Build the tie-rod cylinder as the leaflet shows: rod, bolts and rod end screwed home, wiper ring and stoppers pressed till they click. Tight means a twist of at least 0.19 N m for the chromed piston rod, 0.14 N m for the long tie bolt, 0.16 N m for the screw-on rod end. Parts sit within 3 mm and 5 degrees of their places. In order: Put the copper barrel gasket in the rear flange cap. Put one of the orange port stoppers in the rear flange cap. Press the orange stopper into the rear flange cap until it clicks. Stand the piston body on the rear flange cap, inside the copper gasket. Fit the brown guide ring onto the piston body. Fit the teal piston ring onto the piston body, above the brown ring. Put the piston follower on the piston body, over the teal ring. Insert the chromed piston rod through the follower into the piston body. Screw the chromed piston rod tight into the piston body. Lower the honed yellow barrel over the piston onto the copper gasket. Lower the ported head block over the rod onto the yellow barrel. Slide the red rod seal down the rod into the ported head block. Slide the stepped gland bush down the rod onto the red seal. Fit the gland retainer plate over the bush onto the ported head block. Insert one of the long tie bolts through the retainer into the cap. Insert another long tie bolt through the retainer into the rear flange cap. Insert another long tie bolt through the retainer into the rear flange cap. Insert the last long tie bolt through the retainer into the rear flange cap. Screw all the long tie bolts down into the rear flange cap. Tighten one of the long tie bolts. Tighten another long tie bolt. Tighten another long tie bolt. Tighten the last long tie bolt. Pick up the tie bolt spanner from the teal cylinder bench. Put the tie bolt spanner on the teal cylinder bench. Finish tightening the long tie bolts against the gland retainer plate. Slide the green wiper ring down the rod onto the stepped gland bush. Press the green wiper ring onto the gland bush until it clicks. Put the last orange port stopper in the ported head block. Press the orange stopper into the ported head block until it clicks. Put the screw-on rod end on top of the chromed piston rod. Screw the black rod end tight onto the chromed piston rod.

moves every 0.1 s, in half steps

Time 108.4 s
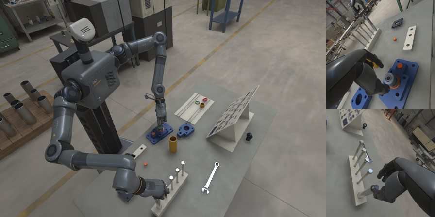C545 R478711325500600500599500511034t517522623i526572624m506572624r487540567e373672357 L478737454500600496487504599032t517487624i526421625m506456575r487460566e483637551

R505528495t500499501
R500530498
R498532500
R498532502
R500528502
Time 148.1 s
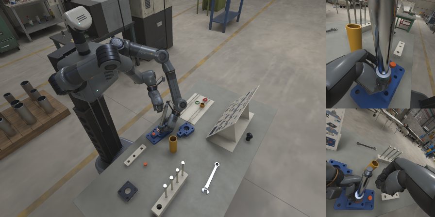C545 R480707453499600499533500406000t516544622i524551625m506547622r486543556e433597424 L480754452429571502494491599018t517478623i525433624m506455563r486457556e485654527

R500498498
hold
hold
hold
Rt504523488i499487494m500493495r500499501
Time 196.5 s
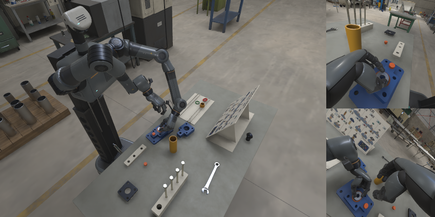C545 R479707453498600499589501454035t517521623i526573625m506573625r487540567e429591413 L479753452429570503494490599009t518472622i525437624m506455563r486457556e486654526

R496502499502400502500
R496502499505398503500e470514410
R497502496505398503500
R497502494504400501500
R499502494502400502500
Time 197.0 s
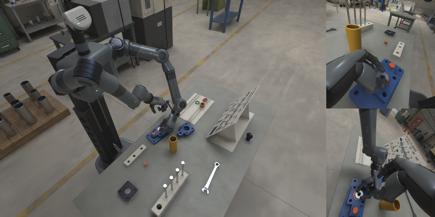C545 R478708453498600499593502536035t517521623i526573625m506573625r487540567e422595391 L479753452429570503494490599009t518472622i525437624m506455563r486457556e486654526

R501500494502406502500
R501500494502440502500
hold
hold
hold
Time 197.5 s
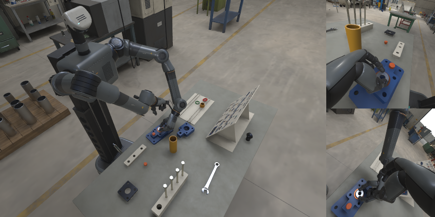C545 R478707451499600499561502579035t517521623i526573625m506573625r487540567e420601384 L479753452429570503494490599009t518472622i525437624m506455563r486457556e486654526

Rt500505500i499494500m500495500
hold
Ri499494500m500495500
Rt500504500i499494500m500495500
Ri499494500m500495500
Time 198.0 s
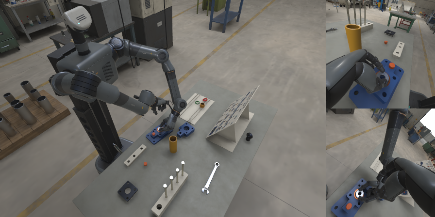C545 R478707451498600499561502579024t517526623i525566625m506567625r487540567e420601384 L479753452429570503494490599009t518472622i525437624m506455563r486457556e486654526

Rt500504500i499494500m500495500
Rt500504500i499494500m500495500
Rt500504500i499494500m500495500
Rt500504500i499493499m500495500
Rt500504500i499493499m500495500
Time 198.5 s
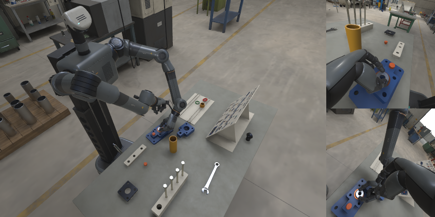C545 R478707451498600499561502579009t517532623i524556625m506559625r487540567e420601384 L479753452429570503494490599009t518472622i525437624m506455563r486457556e486654526

Rt500504500m500495500
Rt500504500m500495500
Rt500504500i500499500m500495500
Rt500505500
Rt500505500
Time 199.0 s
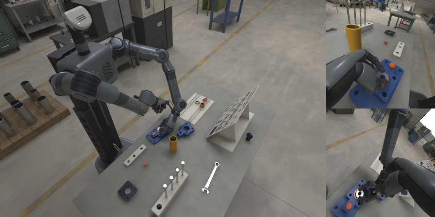C545 R478707451498600499561502579000t517537624i524551624m506552625r487540567e420601384 L479753452429570503494490599009t518472622i525437624m506455563r486457556e486654526

Rt500505500
Rt500504498i500497499m500498498
Rt502515494i499492497m500493496r500500498
R502502500500508500500t504526488i499485494m500488493r500500497
R502502502500524500500t505533482i499482491m500485491r500500497
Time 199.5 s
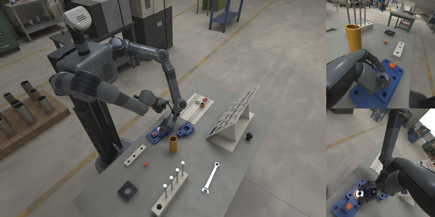C545 R478708451498600499563502578000t517542623i524551625m506548623r487540565e420601384 L479753452429570503494490599009t518472622i525437624m506455563r486457556e486654526

R500500502500536500500r500500497
R500500502500540500500t505530483r500500497
R502500502498540498500r500500497
R502500500498540498500r500500497e508476531
R502500500498540500500r500500497
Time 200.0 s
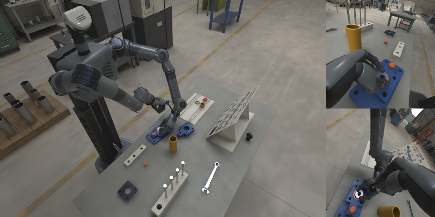C545 R478708452498600499586502550000t516544622i524551625m506547622r487540560e421596389 L479753452429570503494490599009t518472622i525437624m506455563r486457556e486654526

R500500502500538500500
R500500502500538498500r500501498
R502500500498540498500
R502500502498540500500r500501499
R502500502498540500500r500501499e512486542
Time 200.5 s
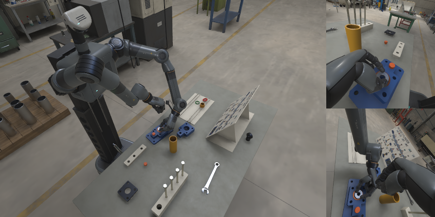C545 R478708452498600500599502515000t516544622i524551625m506547622r487541557e424592397 L479753452429570503494490599009t518472622i525437624m506455563r486457556e486654526

R502500502498538500500r500501499
R502500502498538498500r500501499
R502500502498540498500e512492540
R502500500498540498500
R502500502500538500500e510496539
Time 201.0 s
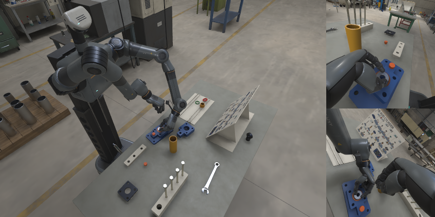C545 R479707452498600499597501477000t516544622i524551625m506547622r486543556e426590408 L479753452429570503494490599009t518472622i525437624m506455563r486457556e486654526

R502502500500540500500
R502500500498540498500
R502500500498540498500
R504500501498538500500e510506531
R502500502498538500500
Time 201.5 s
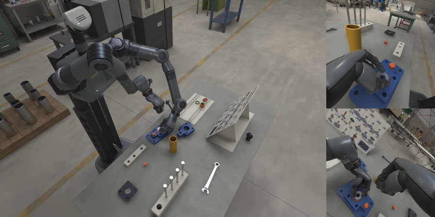C545 R479708452498600499582501443000t516544622i524551625m506547622r486543556e429591416 L479753452429570503494490599009t518472622i525437624m506455563r486457556e486654527

R504500499498540500500
R502502500500540500500
R502500500500538500500
R504500499498538498500
R502502500498540500500e516530501
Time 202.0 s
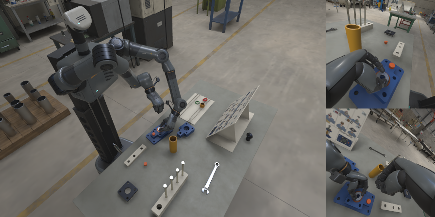C545 R479708452498600499555500417000t516544622i524551625m506547622r486543556e432595421 L479753452429570503494490599009t518472622i525437624m506455563r486457556e486654527

R502500500498540500500
R504500499500540500500
R502500500500538498500
R502500500498530500500
R502500500498514500500
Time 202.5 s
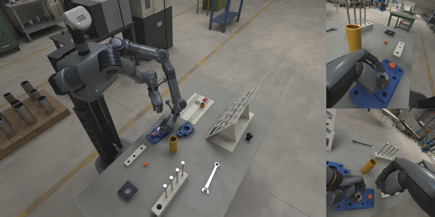C545 R480708452499600499525500403000t516545622i524551625m506547622r486543556e435601422 L479753452429570503494490599009t518472622i525437624m506455563r486457556e486654526

hold
hold
Rt505528484m500488492
Rt503517491i499491495m500497496r500499502
Rt501495500i501510501m500513501r500499505
Rt500479502i502518500m500520502r500500507
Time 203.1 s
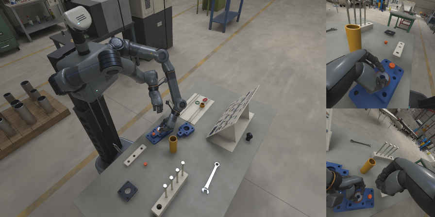C545 R480708452498600499522499402000t517544621i524554624m506550622r487542558e435601422 L479753452429570503494490599009t518472622i525437624m506455563r486457556e486654526

Rt500477503i501515501m500516502r500500507
Rt500481502i501513500m500515502r500499505
Rr500498504
Rr500499502
Rm500502500
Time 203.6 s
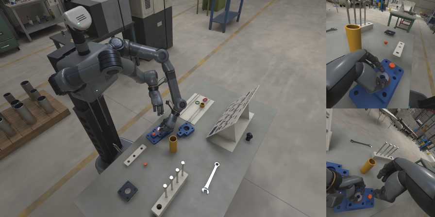C545 R480708452498600499522499402033t517522624i526572625m506572625r487540566e435601422 L479753452429570503494490599009t518472622i525437624m506455563r486457556e486654526

hold
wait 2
R500502500500494500500
R500502500502458502500
R500500500502420502500
R498498498502404502500
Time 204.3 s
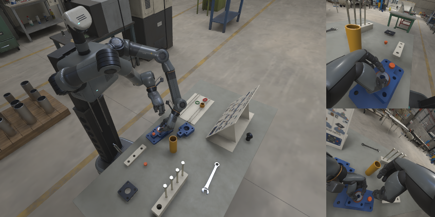C545 R480708452498600499550500414035t517521624i526572625m506573625r487540567e433598419 L479753452429570502494490599009t518472622i525437624m506455563r486457556e486654526

R496500501502400502500e472464452
R496502501502400502500
R496502501502400502500e471486432
R496500499504398501500
R495500497504398501500e465506415
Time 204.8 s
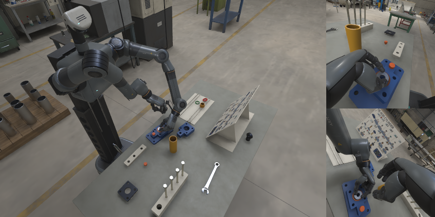C545 R479708453498600498598502480035t517521624i526572625m506573625r487540567e426592402 L479753452429570502494490599009t518472622i525437624m506455563r486457556e486654526

R497502494504400501500
R499502496503400504500
R501502494502400502500
R501502494502406502500
R501502494502442502500
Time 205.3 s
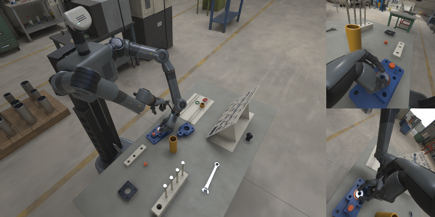C545 R478708452499600498568502573035t517521624i526572625m506573625r487540567e420599385 L479753452429570503494490599009t518472622i525437624m506455563r486457556e486654527

R502500498502478502500
hold
R502500500
Rt500504500i500497500m500497500
Rt500506500i499494500m500495500
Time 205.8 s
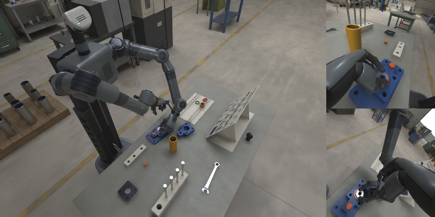C545 R478707452498600499560502580035t517521624i526572625m506573625r487540567e420601384 L479753452429570502494490599009t518472622i525437624m506455563r486457556e486654527

Rm500495500
Rt500505500i499494500m500495500
Rt500504500i499494500m500495500
Rt500504500i499494500m500495500
Rt500504500i499494500m500495500
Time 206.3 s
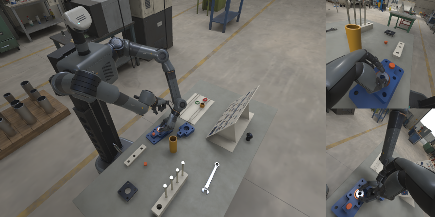C545 R478708451498600499561502579017t517529624i525562625m506564625r487540567e420601384 L479753452429570503494490599009t518472622i525437624m506455563r486457556e486654527

Rt500505500i499494500m500495500
Rt500505500i499494500m500495500
Rt500505500i499493500m500495500
Rt500505500m500494500
Rt500505500i500496499m500494500
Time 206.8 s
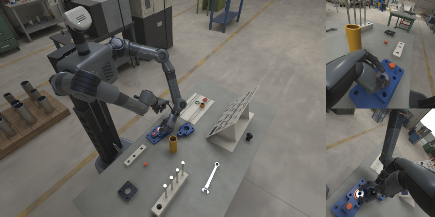C545 R478708451498600499561502579002t517536624i524553625m506556625r487540567e420601384 L479753452429570503494490599009t518472622i525437624m506455563r486457556e486654527

Rt500505500m500495500
Rt500501499i500499499m500499499
Rt501510496i500495498m500496497r500500499
Rt502521491i499488495m500490494r500500497
R500500500500504500500t504532484i499483492m500485492
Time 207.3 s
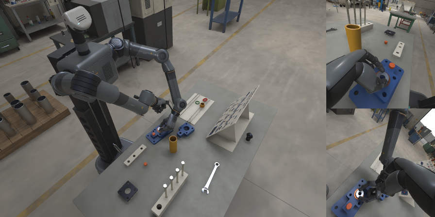C545 R478708451498600499561502579000t517542622i524551624m506550623r487540566e420601384 L479753452429570503494490599009t518472622i525437624m506455563r486457556e486654527

R502500500500518500500t505532483i499482491m500486492r500500497
R502500502500532500500m500488493r500500497
R500500502500538500500t505529484r500500497
R500500502498540498500r500500497
R502502502498540498500r500500497
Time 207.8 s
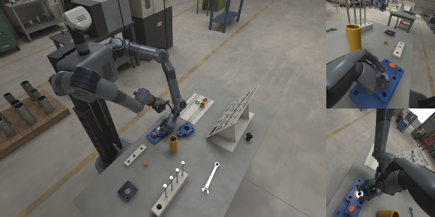C545 R478707452498600499580502560000t516544622i524551624m506548622r487540561e420598386 L479753452429570503494490599009t518472622i525437624m506455563r486457556e486654527

R502502500500540500500e509482525
R502500500500540500500r500501497
R500500502498538498500
R500500502498538498500
R502500502498540500500r500501499
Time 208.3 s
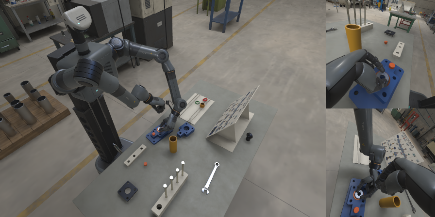C545 R478708452498600499597502526000t516544622i524551624m506548622r487541557e423594393 L479753452429570503494490599009t518472622i525437624m506455563r486457556e486654526

R502500502498540500500r500502499
R502500502498540498500
R502500500500538498500e511492535
R502502500500538500500
R502500502498540500500
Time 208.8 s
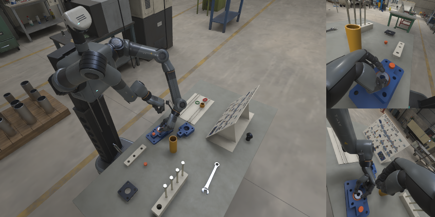C545 R479708452498600500600502492000t516544622i524551624m506548622r486543556e426592403 L479753452429570503494490599009t518472622i525437624m506455563r486457556e486654526

R502500502498540500500
R502500502498540498500
R502500500498538498500e511500535
R502500500498538500500
R504500499498540500500
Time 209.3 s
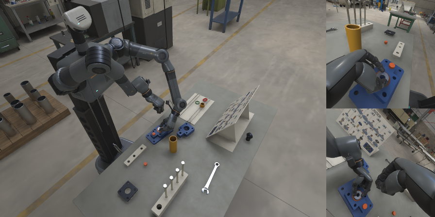C545 R479708452498600499588501453000t516544622i524551624m506548622r486543556e429592411 L479753452429570503494490599009t518472622i525437624m506455563r486457556e486654527

R504500499498540500500
R502500502500538498500
R502500502500538498500e509506527
R502500500498540500500
R502500500498540500500
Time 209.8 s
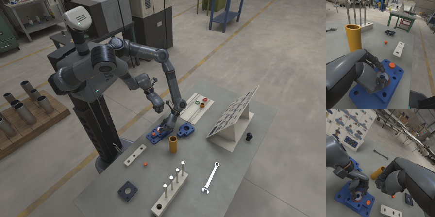C545 R479707452498600500564501423000t516544622i524551624m506548622r486543556e431594418 L479753452429570503494490599009t518472622i525437624m506455563r486457556e486654527

R502502500498540500500
R504502499498538500500
R504500499500536500500
R502500500500528500500
R500500500500518500500
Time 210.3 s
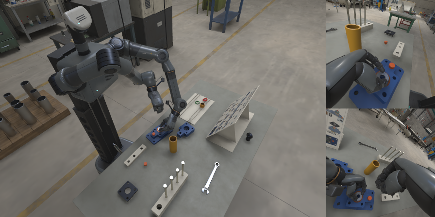C545 R480708452498600500535500406000t516544622i524551624m506548622r486543556e434599421 L479753452429570503494490599009t518472622i525437624m506455563r486457556e486654527

R502500498498514500500
R502500500498512500500
R502502500500512500500
R502502500500512500500
R502500500500508500500
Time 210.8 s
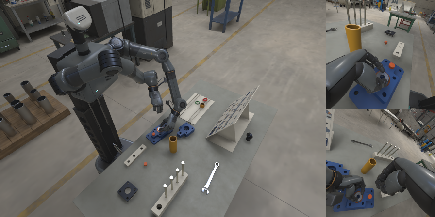C545 R480708452498600499523500403000t516544622i524551624m506548622r486543556e435601422 L479753452429570503494490599009t518472622i525437624m506455563r486457556e486654527

hold
hold
Rm500489493
Rt504517491i499491496m500497497r500499503
Rt501494500i501508500m500513501r500499505
Rt500478502i502519501m500519502r500497507
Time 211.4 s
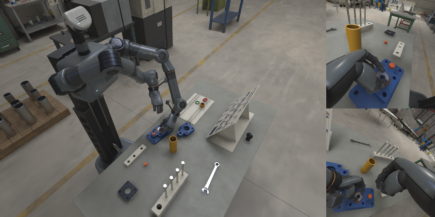C545 R480708452498600499522500402000t517543621i524555624m506554622r487542560e435601422 L479753452429570503494490599009t518472622i525437624m506455563r486457556e486654527

Rt500476502i502518500r500499506
Rt500482502i501514500m500515502r500499505
Rr500500504
Rm500505500
Rt500499500
hold
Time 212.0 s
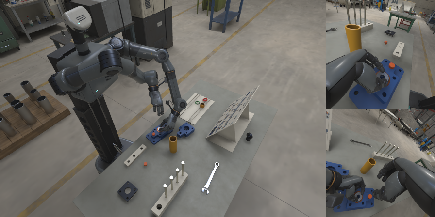C545 R480708452498600499522500402035t517521624i526573625m506572624r487541567e435601422 L479753452429570503494490599009t518472622i525437624m506455563r486457556e486654527

hold
hold
R500500500500494500500
R500500500500458500500e489476494
R500500500502420500500
R498500500502402502500
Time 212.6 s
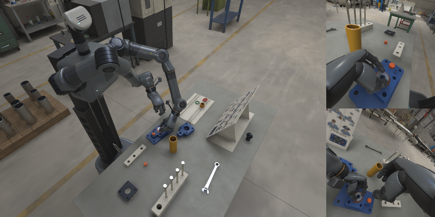C545 R480708453498600499558500419035t517521624i526573625m506573624r487541567e433597420 L479753452429570502494490599009t518472622i525437624m506455563r486457556e486654526

R496500499502400502500e472464452
R496502499502400502500
R496500501502398502500e470484430
R496502499502400502500
R497502496505400503500
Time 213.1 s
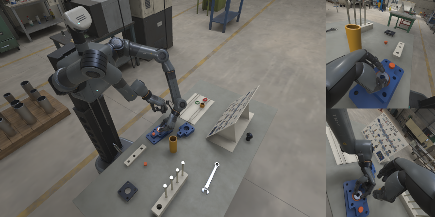C545 R479708453498600498600502499035t517521624i526573625m506573624r487541567e426591403 L479753452429570502494490599009t518472622i525437624m506455563r486457556e486654527

R497502496505398503500e469522412
R497500494504400501500
R499502494502400502500
R501502494502406502500
R501502494502440502500
